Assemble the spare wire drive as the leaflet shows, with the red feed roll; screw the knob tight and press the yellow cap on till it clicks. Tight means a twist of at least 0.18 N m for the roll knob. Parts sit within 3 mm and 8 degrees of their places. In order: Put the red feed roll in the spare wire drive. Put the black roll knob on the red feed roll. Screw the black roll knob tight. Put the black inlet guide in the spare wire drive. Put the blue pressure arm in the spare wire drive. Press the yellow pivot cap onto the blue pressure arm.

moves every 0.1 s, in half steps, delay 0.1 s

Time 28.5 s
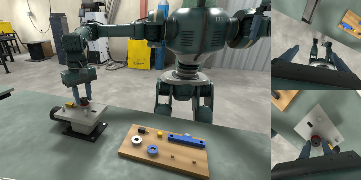C527 R446575377500600500427500431034e439517452 L608518380500600500401500510110e675497382

R501500498500408500500
R500500500500384500500
R500500500500378500500
R500500500500378500500
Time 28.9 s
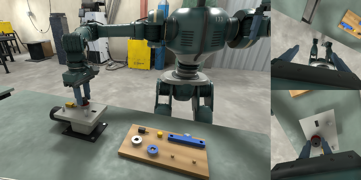C527 R446575377500600500473500404034e439517451 L608518380500600500401500510110e675497382

R502500501500378500500
R502500501500378500500
R500498500500378500500
R498498499500378500500
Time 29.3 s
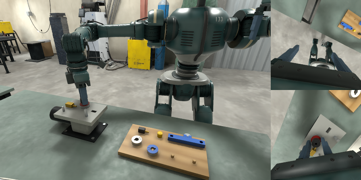C527 R446575377500600500556500417034e439517452 L608518380500600500401500510110e675497382

R500500500500378500500
R500502500500378500500
R500500500500378500500
R500500500500378500500
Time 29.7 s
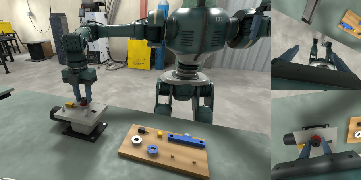C527 R445575377500600500600500490034e439517452 L608518380500600500401500510110e675497382

R501500498500378500500
R501500498500378500500
R500498500500378500500
R500500500500378500500
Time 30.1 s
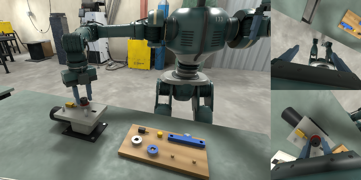C527 R446575376500600500572500570034e439518451 L608518380500600500401500510110e675497382

R499500502500378500500e499494502
R500502500500376500500
R500500500500378500500
R500500500500378500500
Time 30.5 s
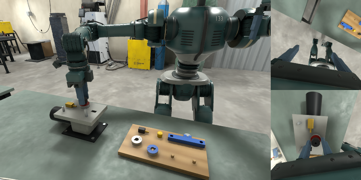C527 R446575376500600500492500600034e439517452 L608518380500600500401500510110e675497383

R500498500500378500500
R500500500500378500500
R500500500500386500466
R498500499500426500500
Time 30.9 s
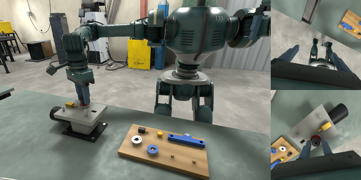C527 R446575377500600500419500558034e439517452 L608518380500600500401500510110e676497383

hold
hold
R501500498500508500500
R500502500500548500500
